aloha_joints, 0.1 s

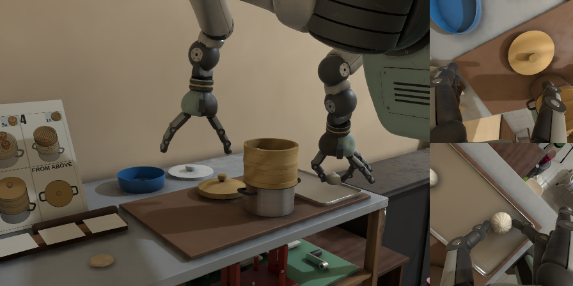R joints 101 29 -130 119 -70 -21 -50, 462 -240 53, 22 -27 -94, -68 -74 5, 34, tips 0 -27 145, 23 97 134, 0 25 146, -23 94 136. L joints 107 7 -127 71 -65 23 -144, 635 98 148, 4 8 -100, -48 -87 -9, 126, tips 0 83 140, 23 -81 143, 0 -81 143, -23 -81 143. Torso joints 754. Base. Camera -270 704 432, 78 -58 -24, -59 -81 1
[1.875, 0.117, -2.213, 1.247, -1.137, 0.397, -2.521, 1.00, 0.000, 0.083, 0.140, 0.023, -0.081, 0.143, 0.000, -0.081, 0.143, -0.023, -0.081, 0.143, 1.771, 0.511, -2.272, 2.079, -1.222, -0.369, -0.875, 0.27, 0.000, -0.027, 0.145, 0.023, 0.097, 0.134, 0.000, 0.025, 0.146, -0.023, 0.094, 0.136, 0.754, 0.000, 0.000, 0.000]

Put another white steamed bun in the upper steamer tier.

[1.875, 0.118, -2.213, 1.248, -1.136, 0.396, -2.521, 1.00, 0.000, 0.084, 0.140, 0.023, -0.081, 0.143, 0.000, -0.082, 0.142, -0.023, -0.081, 0.143, 1.841, 0.478, -2.217, 2.114, -1.287, -0.267, -0.790, 0.15, 0.000, -0.023, 0.144, 0.023, 0.095, 0.135, 0.000, 0.021, 0.145, -0.023, 0.094, 0.136, 0.755, 0.000, 0.000, 0.000]
